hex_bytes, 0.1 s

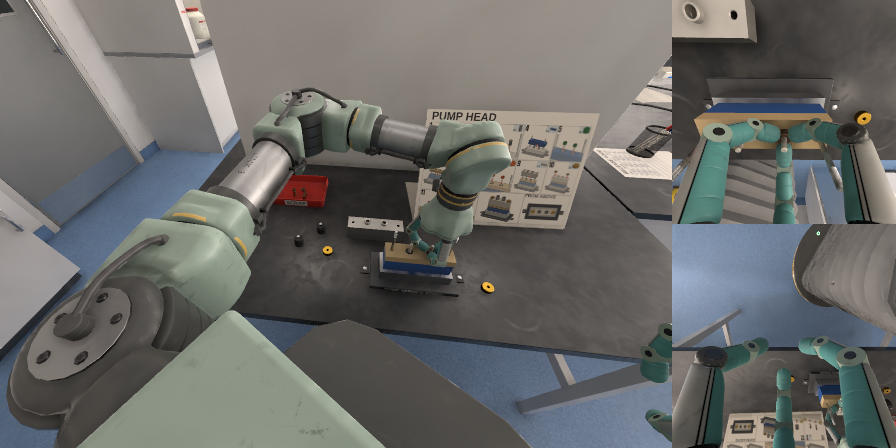R 343 300 38, 0 100 0, -80 0 60, 41, tips 0 -29 146, 24 14 146, -24 14 146. L 202 423 321, 0 100 0, 92 0 40, 11, tips 0 14 133, 12 -7 133, -12 -7 133. Base. Head 37 46. Camera 1332, 0 72 69, 100 0 0

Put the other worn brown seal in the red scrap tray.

800800800800800800B678008008008008008008008008007FE7FF7C8800800800F04800800800800800800800800800800800800800800
